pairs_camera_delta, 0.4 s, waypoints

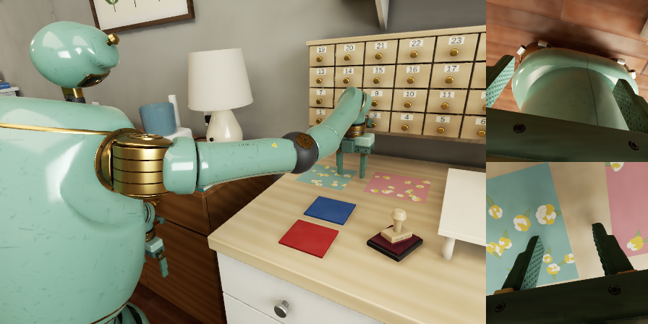R 326 30 880, 10 92 37, 80 15 -59, 55. L -308 358 1000, 9 92 37, 81 15 -57, 110. Camera 1212, -9 -92 -37

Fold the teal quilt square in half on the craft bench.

R: position x=-4 y=+5 z=+1 grip=-29 | L: position x=+0 y=+0 z=+0
